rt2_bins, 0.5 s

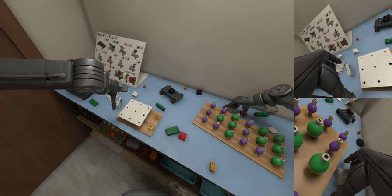R 520 -484 20, 0 0 -100, 66 75 0, 59, tips 13 -11 103, 13 86 105, 5 36 63, -8 34 56, -18 33 50. L 457 125 187, 0 0 -100, -100 0 0, 61, tips 13 11 103, 13 -89 104, 5 -37 62, -8 -33 56, -18 -32 50. Base. Head 0 46. Camera 134 -1 522, 70 0 -72, 0 -100 0

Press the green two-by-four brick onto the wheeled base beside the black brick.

0 120 140 126 129 127 137 69 128 128 128 128 128 128 128 128 128 128 128 128 128 128 128 128 128 128 128 128 128 63 128 128 128 128 128 128 128 128 128 128 128 128 128 128 128 128 128 128 128 128
